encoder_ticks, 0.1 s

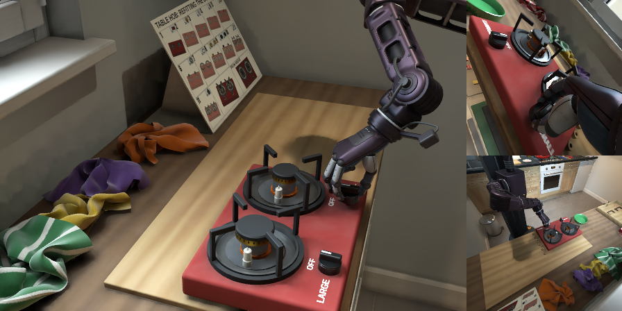R joints 107 26 -121 128 48 -69 109, 438 -18 85, 0 0 -100, 99 12 0, 26, tips 11 20 104, 20 58 105, 4 59 105, -8 36 47, -18 35 43. Torso joints 586. Base. Camera 645 747 586, -1 -87 -49, -100 1 0
3262,2342,672,3509,2590,1258,3287,26,11,20,104,20,58,105,4,59,105,-8,36,47,-18,35,43,586,0,0,2048

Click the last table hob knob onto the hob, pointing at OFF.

3250,2340,668,3505,2576,1258,3291,11,14,48,94,18,43,101,5,45,100,-8,36,47,-18,34,43,586,0,0,2048
